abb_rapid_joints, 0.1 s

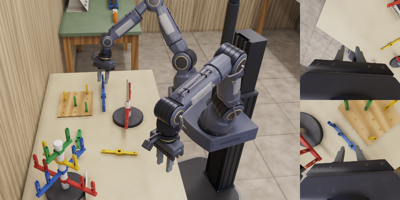R joints 44 25 26 100 -24 45 -47, 465 -366 117, 19 15 -97, 63 -78 0, 34. L joints 1 22 -26 72 -9 80 -6, 468 438 272, 0 0 -100, 31 -95 0, 34. Torso joints 505. Base. Camera 818 1098 1071, -32 -74 -59, -92 38 3
T_ROB_R: MoveAbsJ [43.7,24.9,25.8,99.8,-23.7,45.4,-47.1], vmax, fine, tool0;
T_ROB_R: g_MoveTo 33.7;
T_ROB_L: MoveAbsJ [1.4,21.7,-26.0,71.7,-8.8,79.9,-6.0], vmax, fine, tool0;
T_ROB_L: g_MoveTo 33.9;
Set_torso [505.0];
Set_base [0.0,0.0,0.0];

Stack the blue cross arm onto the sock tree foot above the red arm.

T_ROB_R: MoveAbsJ [49.8,27.5,31.0,94.7,-22.4,53.0,-69.3], vmax, fine, tool0;
T_ROB_L: MoveAbsJ [1.4,21.7,-26.1,71.8,-8.8,79.9,-6.0], vmax, fine, tool0;
